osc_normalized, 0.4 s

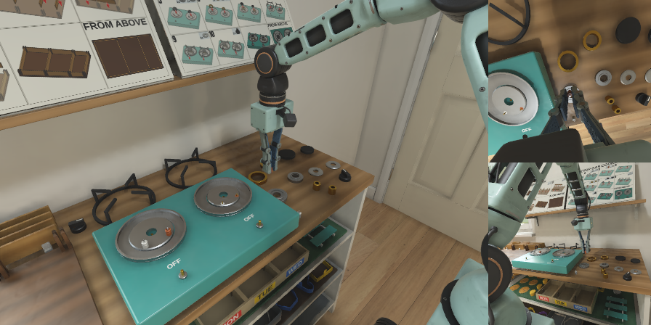R 557 -38 874, 1 -1 -100, 0 -100 1, 11. Base. Camera 101 426 1291, 66 -53 -53, -64 -77 -2

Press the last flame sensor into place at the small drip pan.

[-0.055, 0.549, 0.032, 0.000, 0.000, 0.000, 1.00, 0.000, 0.000, 0.000]
